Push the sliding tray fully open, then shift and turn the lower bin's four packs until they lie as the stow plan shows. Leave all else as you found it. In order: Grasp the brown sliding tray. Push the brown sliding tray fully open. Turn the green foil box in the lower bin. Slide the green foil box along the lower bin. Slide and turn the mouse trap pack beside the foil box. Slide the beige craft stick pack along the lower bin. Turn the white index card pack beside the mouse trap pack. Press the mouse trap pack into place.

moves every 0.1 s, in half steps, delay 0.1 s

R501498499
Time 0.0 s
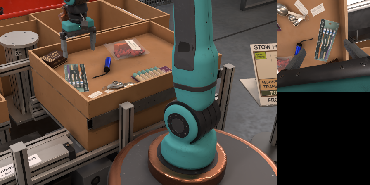C532 R450660579500600500420500440110

B495500500
B482500500
B466500500
B457500500
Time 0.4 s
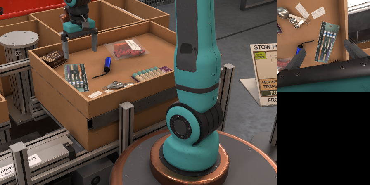C532 R453660575501600500420500440110

B458500500
B469500500
B486500500
hold
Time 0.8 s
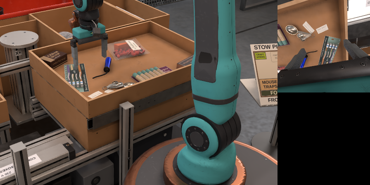C532 R463659562500600500420500440110

hold
hold
hold
hold
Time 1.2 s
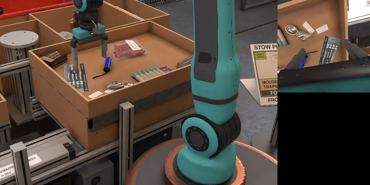C532 R462660563500600500420500440110

hold
R530498526500510500500
R560500556500518500500
R590500585500528500500
R604502600500534500500
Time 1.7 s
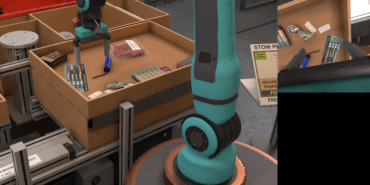C532 R468660568500600500417500445110

R610502608500536500500
R613502611501538499500
R615502612501538499500
R617502612501538499500
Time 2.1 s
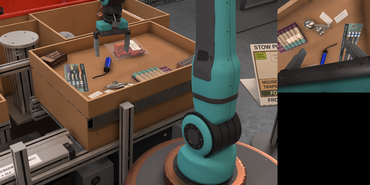C532 R484660584500600499408499461110

R616502613501538499500
R616502613501538499488
R613504613503540497500
R613502613503540497500
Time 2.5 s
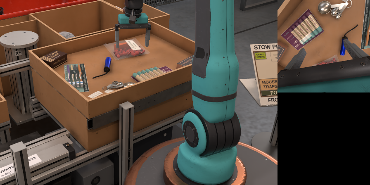C532 R503661603499600499401499483110

R613504613503542497500
R613504613501542499500
R612504615501542499500
R611504616501544499500
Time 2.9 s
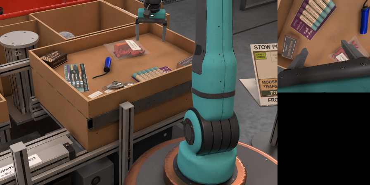C532 R522662622500600499400500507098

R611504616501546499500
R611504616501548499482
R611504616501548499500
R609504618501548499500
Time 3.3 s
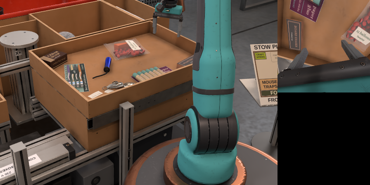C532 R543663644499600499407499536084

R608502619501550499500
R607504618500550497500
R601518613500550497500
R588536599501548499500
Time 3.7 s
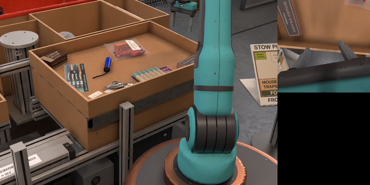C532 R559664661499600499419500559080

R557564569501540499500
R522584535501530499500
R493592507501520499500
R481584494501512499500
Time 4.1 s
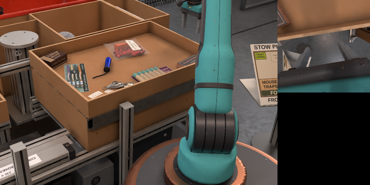C532 R570675675500600499437500578080

R484556491
hold
hold
hold
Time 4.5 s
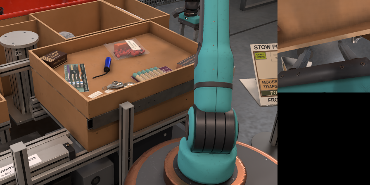C532 R568685674500600499440500580080

R501498499
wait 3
R500494497
hold
hold
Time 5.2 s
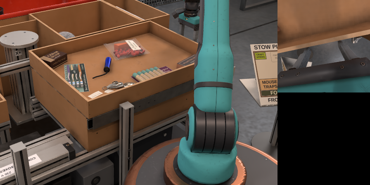C532 R568685674500600500440500580080

hold
hold
R491498492
R484500485
R478500480
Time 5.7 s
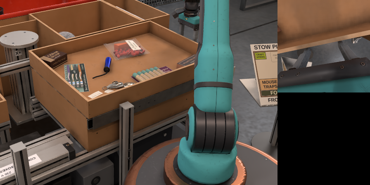C532 R567685673500600500440500580080

R476498479
R470498474
R457496464
R436496449
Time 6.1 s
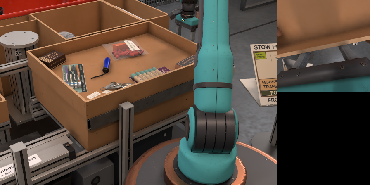C532 R562685669500600500440500580080

R418496436
R400496423
R391496415
R385496409
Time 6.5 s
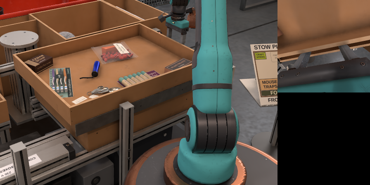C532 R550685660500600500440500580080

R385496409
R384496408
R382496410
R382496410
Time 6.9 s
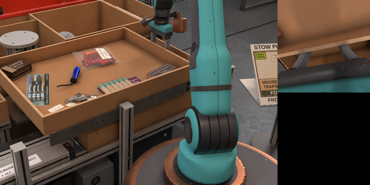C532 R530685645500600500440500580080

R382496410
R385498409
R387498408
R387498408
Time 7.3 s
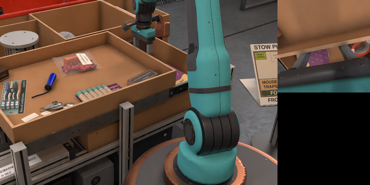C532 R508685628500600500440500580080

R384498408
R384500408
R382500410
R384500408
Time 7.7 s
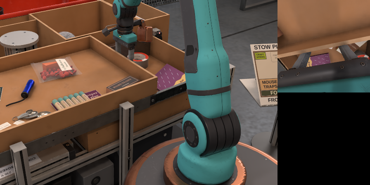C532 R490685615500600500440500580080

R384500408
R385500407
R387500408
R391500412
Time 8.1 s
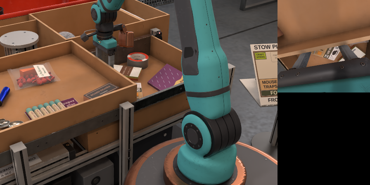C532 R470685600500600500440500580080

R399500418
R415500433
R431500445
R448498459
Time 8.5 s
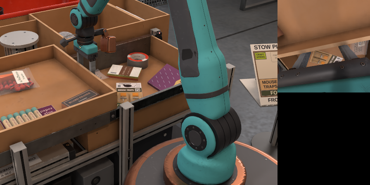C532 R452685586500600500440500580080

R458498469
R470498479
R479498484
R488498492
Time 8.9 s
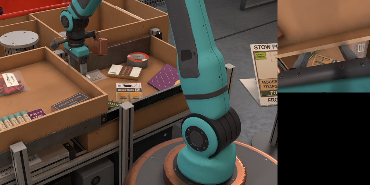C532 R446685581500600500440500580080

hold
hold
hold
hold
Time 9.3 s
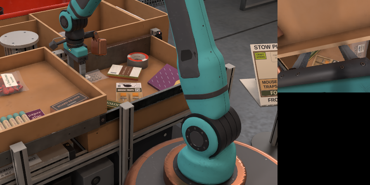C532 R446685581500600500440500580080

hold
hold
hold
hold
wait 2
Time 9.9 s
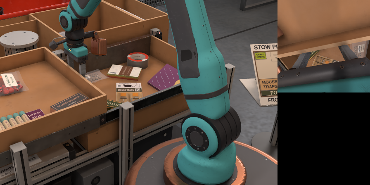C532 R446685581500600500440500580080

R503494503
R513492506
R539502510
R570520511500498500479
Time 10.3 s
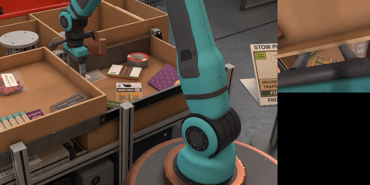C532 R446685581500600500440500580080

R599542512
R618556511500496500467
R628560512
R634560512500496500487
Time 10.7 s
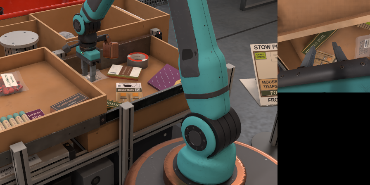C532 R460690583500600499439500579046

R634560512
R634560512501496499488
R632560510501496499500
R632560510501496499488
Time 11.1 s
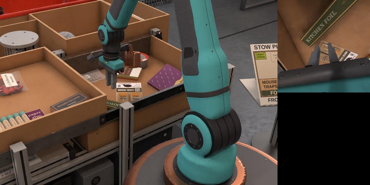C532 R485702586499600499437500578021

R632560510501496499500
R628558512501496499492
R617554510
R597546508501498499500
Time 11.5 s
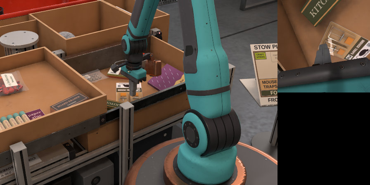C532 R505712587499600499435500576000

R563530505501498499500
R531514504
R510502501
hold
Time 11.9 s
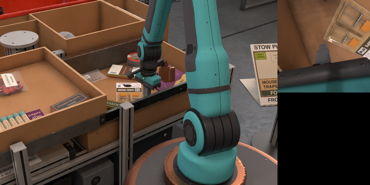C532 R518718588499600499434500575000

hold
hold
R503520500
R503538500
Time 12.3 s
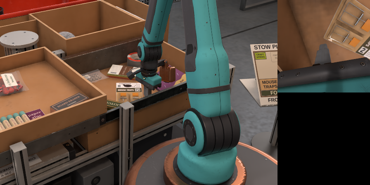C532 R518718588500600500434500575000

R503538500
R499522501
R482504503
R463500505
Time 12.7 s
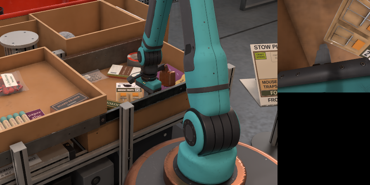C532 R518724589500600499434500575000

R452498506
R451498507
R459498507
R468498503
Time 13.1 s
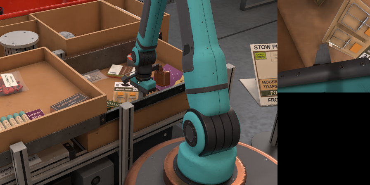C532 R512724590500600500434500575000

R482498503
hold
R497496500
hold
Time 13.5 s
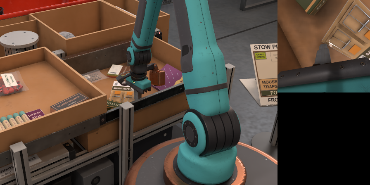C532 R508724590500600500434500575000

hold
R508494499
R516484500500502500500
R514460502500508500500
R500436500500520500527
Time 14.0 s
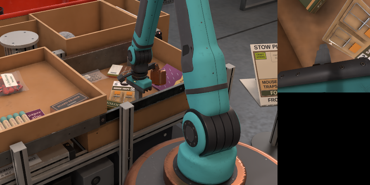C532 R509722591500600500435500576000

R457430491500546500500
R412438479500570500540
R376460468500586500500
R360478459500590500520
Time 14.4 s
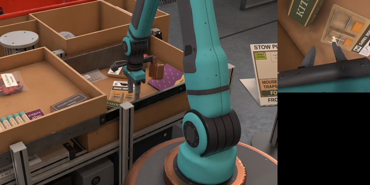C532 R501712589500600500459500591048

R356492455500590500500
R356498455500588500512
R373500460499580501500
R395500468499566501500
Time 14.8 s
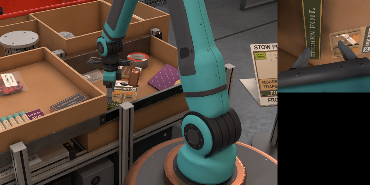C532 R474710582501600501516499599079

R433500479499542501500
hold
R491500495
hold
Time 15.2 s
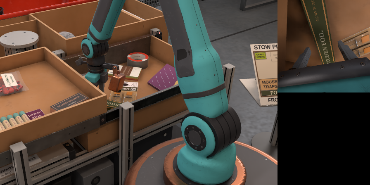C532 R466711579501600500534500594079

hold
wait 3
R501500501
hold
hold
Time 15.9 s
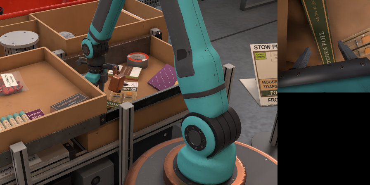C532 R466711579500600500534500594079

hold
hold
R501510499
R503524500
R503536500
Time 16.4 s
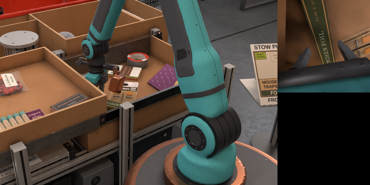C532 R466713579500600500534500594079

R503540500
R501540501
R501536501
R501524501
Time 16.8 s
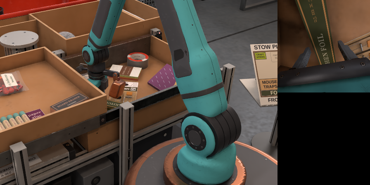C532 R466720579500600500534500594079

R501512499500500500460
R501502499500500500460
R501498499500500500460
R500496500501500501460
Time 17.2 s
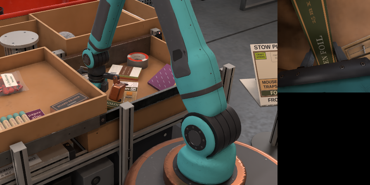C532 R466721579500600500534500594050

R500496500500500500490
R500496500500500500490
R500494500500500500490
R500484500
R504470501501498501500
R517458507500490503500
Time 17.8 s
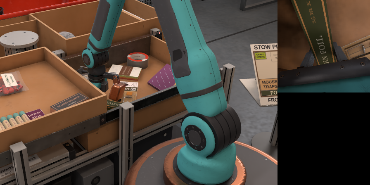C532 R466721579501600500534500594050

R538454515500478503500
R571460523499458501500
R598470525500440500500
R616484517501426501500
